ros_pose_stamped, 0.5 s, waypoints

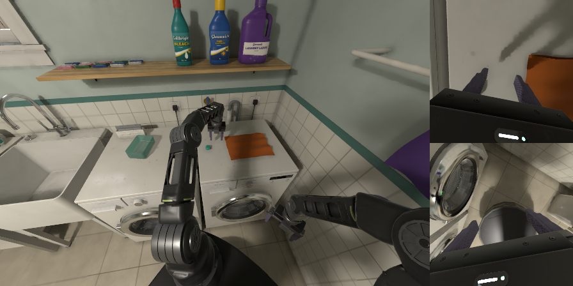R 391 -65 805, 0 0 -100, -9 -100 0, 110. L 643 490 897, 14 10 -99, 59 -81 0, 62. Camera 39 51 1562, 58 43 -69, 60 -80 0
right_pose: {position: {x: 0.3911, y: -0.0645, z: 0.8047}, orientation: {x: -0.999, y: 0.046, z: 0.001, w: 0.002}}
right_gripper: {position: 0.1100}
left_pose: {position: {x: 0.6432, y: 0.4901, z: 0.8973}, orientation: {x: -0.947, y: -0.308, z: -0.081, w: 0.028}}
left_gripper: {position: 0.0618}

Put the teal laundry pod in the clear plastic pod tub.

right_pose: {position: {x: 0.3912, y: -0.0645, z: 0.8046}, orientation: {x: -0.999, y: 0.046, z: 0.001, w: 0.002}}
left_pose: {position: {x: 0.5969, y: 0.4973, z: 0.9007}, orientation: {x: -0.934, y: -0.355, z: -0.039, w: 0.011}}
